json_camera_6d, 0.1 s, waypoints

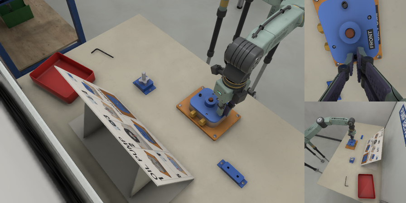R 227 27 821, 1 57 82, 87 -41 27, 6. Base. Camera 766, -1 -57 -82
{"arm": {"position": [0.227, 0.027, 0.821], "rotation": [-0.492, -0.713, 0.500, 0.871, -0.411, 0.271], "gripper": 0.006}, "base": [0.000, 0.000, 0.000]}

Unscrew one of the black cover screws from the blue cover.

{"arm": {"position": [0.227, 0.026, 0.821], "rotation": [-0.716, -0.569, 0.404, 0.698, -0.594, 0.400], "gripper": 0.007}, "base": [0.000, 0.000, 0.000]}
